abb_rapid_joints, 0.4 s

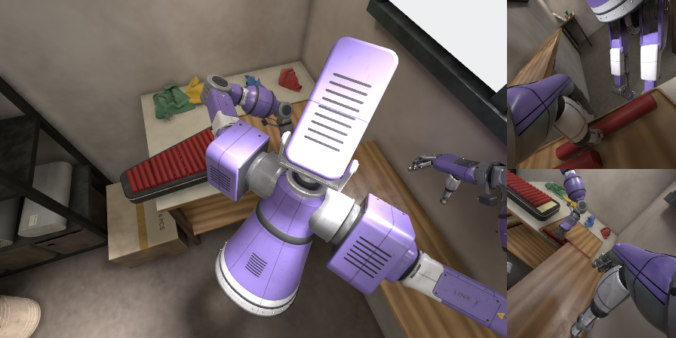R joints 71 93 -18 125 125 -79 -24, 331 -270 373, 0 0 -100, 47 88 0, 96, tips 15 -12 123, 21 106 124, 4 106 125, -13 107 122. L joints 105 59 -112 104 125 -59 -96, 352 180 61, -4 -6 -100, 51 86 -7, 18, tips 15 -24 124, 15 -70 125, 7 -43 74, -10 -40 66. Torso joints 455. Base. Camera -229 -63 1006, 41 30 -86, 60 -80 0
T_ROB_R: MoveAbsJ [70.5,93.1,-17.5,124.6,125.1,-79.2,-23.5], vmax, fine, tool0;
T_ROB_R: g_MoveTo 96.0;
T_ROB_R: Set_thumb [15.0,-12.0,123.1];
T_ROB_R: Set_index [21.1,105.7,124.2];
T_ROB_R: Set_middle [4.0,106.2,125.3];
T_ROB_R: Set_ring [-12.5,106.7,121.6];
T_ROB_L: MoveAbsJ [104.9,59.0,-111.9,104.3,124.5,-58.6,-95.7], vmax, fine, tool0;
T_ROB_L: g_MoveTo 17.7;
T_ROB_L: Set_thumb [14.8,-23.8,124.3];
T_ROB_L: Set_index [15.2,-69.6,125.3];
T_ROB_L: Set_middle [6.5,-43.4,73.9];
T_ROB_L: Set_ring [-9.9,-40.1,65.8];
Set_torso [454.8];
Set_base [0.0,0.0,0.0];

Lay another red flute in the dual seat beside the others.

T_ROB_L: MoveAbsJ [103.3,58.4,-111.8,103.1,124.2,-57.8,-96.7], vmax, fine, tool0;
T_ROB_L: g_MoveTo 17.8;
T_ROB_L: Set_thumb [15.1,-24.4,124.3];
T_ROB_L: Set_index [15.0,-68.8,125.3];
T_ROB_L: Set_middle [6.1,-43.6,74.0];
T_ROB_L: Set_ring [-9.9,-40.2,65.5];
Set_base [-0.3,0.0,0.0];
